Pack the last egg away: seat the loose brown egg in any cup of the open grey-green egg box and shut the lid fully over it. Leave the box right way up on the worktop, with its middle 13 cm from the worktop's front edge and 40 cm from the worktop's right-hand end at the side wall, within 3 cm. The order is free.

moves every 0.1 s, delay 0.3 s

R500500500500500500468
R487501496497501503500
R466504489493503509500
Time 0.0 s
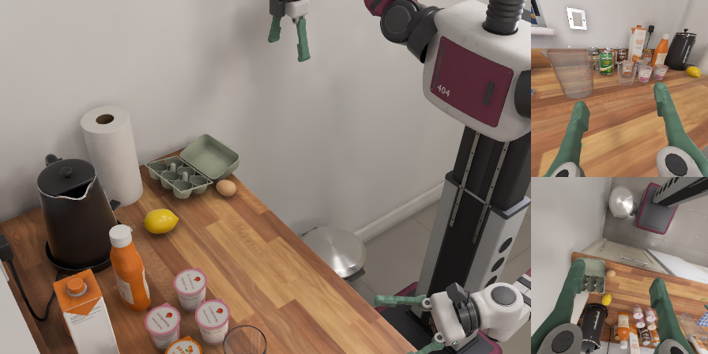C540 R515664550500600500558500418100e543617605 L553724398402513484480467592100e653717444

R449507484489505513500
R439509482487508515500
R436513483487512515500
R437516483486514515500
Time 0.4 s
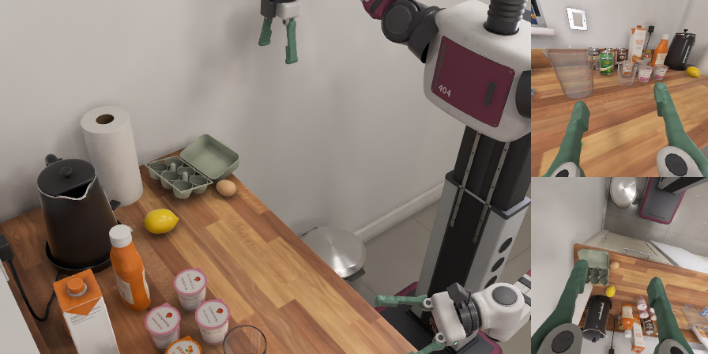C540 R505665547492599493556499417089e539623605 L553723398402513484480467592100e653717444

R441521485487518514500
R445528488488521512500
R452536491489523510500
R460543493492525508500
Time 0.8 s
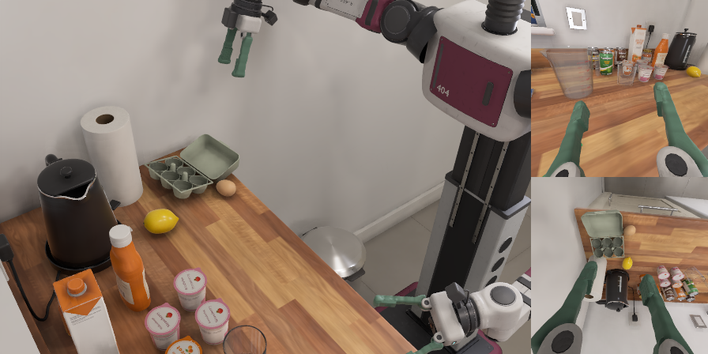C540 R478671540469592477540491409068e527646600 L553724398402514484480467592100e653717444

R471548493495526506500
R484553492497525503500
R497557490500525501500
R509558488503524500500
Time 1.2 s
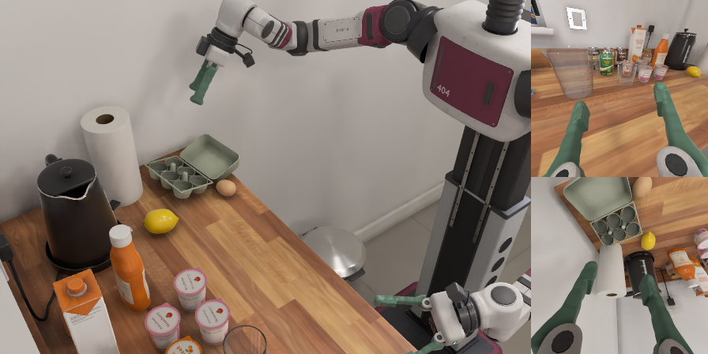C540 R458688536451584478509480402068e522674585 L553724398402514484480467592100e653717444

R521555484506523499500
R531550481508521498500
R537542478510517497500
R540533477511514497500
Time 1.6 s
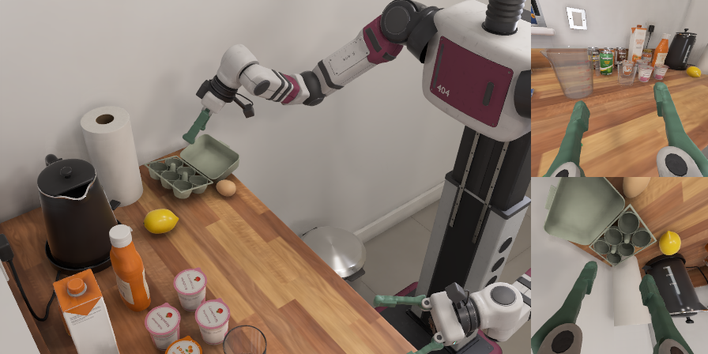C540 R458713531447584497473480406068e530697563 L553724398402514484480467592100e653717444

R535522480509510498500
R524512487506506499500
R515506493504504499500
R510504495
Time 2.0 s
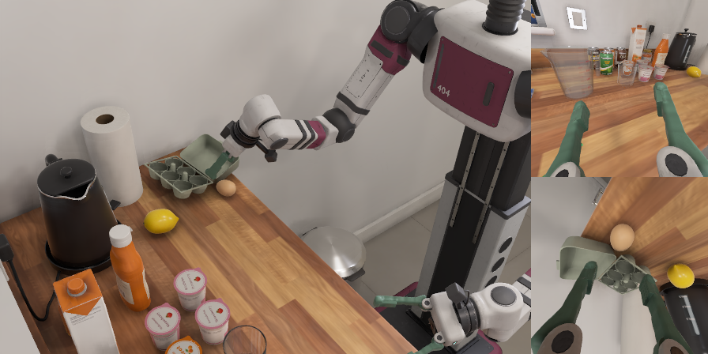C540 R474730522452585522451495413068e546709539 L553724398402513484480467592100e653717444

R506502497501501500500
hold
hold
hold
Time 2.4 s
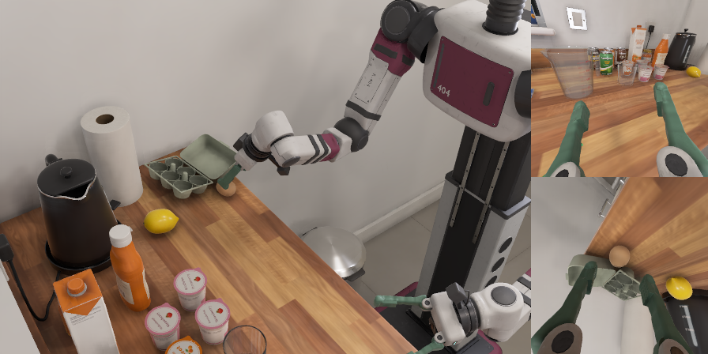C540 R481732518454584528447499415068e553711531 L553724398402513484480467592100e653717444

R499502500
R495512504
R491522507
R490524508
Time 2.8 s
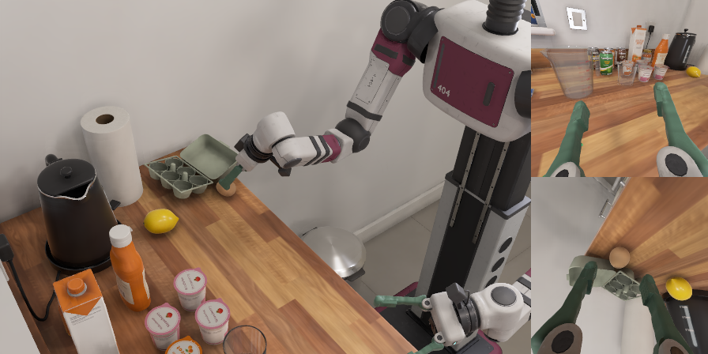C540 R481733518454584529446500416068e553711530 L553724398402513484480467592100e653717444

R491523507
R493519506500500500500
R495515504
R497508502
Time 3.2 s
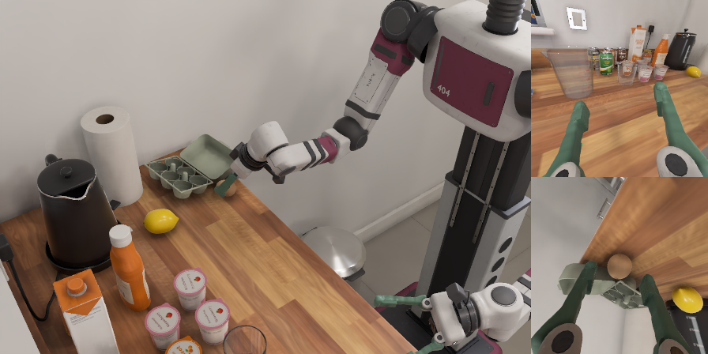C540 R477741521454584529446500416068e553712533 L553724398402513484480467592100e653717444

hold
R500500500
hold
R500500500500500500471
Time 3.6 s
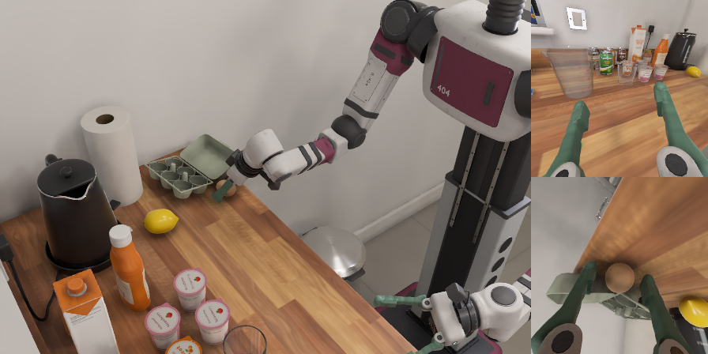C540 R475747522454584529446500416068e552712535 L553724398402513484480467592100e653717444

hold
hold
hold
hold
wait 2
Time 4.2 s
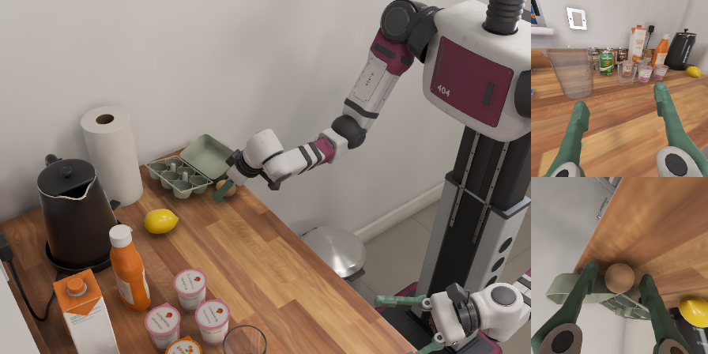C540 R475747522454584529446500416062e552712535 L553724398402513484480467592100e653717444

hold
hold
hold
R501485498497502501500
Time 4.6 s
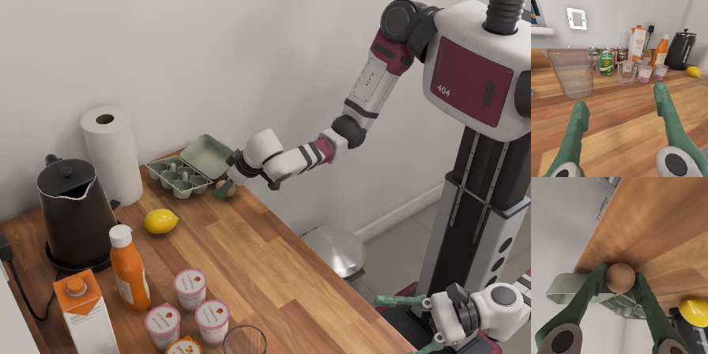C540 R475747522454584529446500416039e552712535 L553724398402513484480467592100e653717444

R501471496492505501500
R496471496484511501500
R490477497477516502500
R486483498474518501500
R486487499474519499500
